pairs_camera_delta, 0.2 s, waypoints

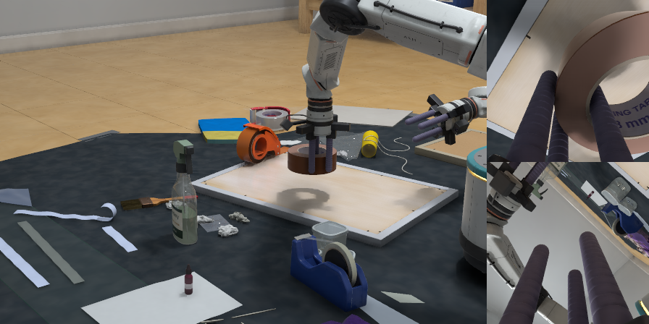R 447 -85 1923, -86 32 -40, 16 91 39, 40. L 199 13 1960, 1 95 30, -22 -29 93, 37. Camera 753, -1 -95 -31

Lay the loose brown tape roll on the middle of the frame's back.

R: position x=+0 y=+0 z=+0 | L: position x=+23 y=+5 z=+45 rotation rx=+0.9 ry=-6.9 rz=-2.3 grip=-10
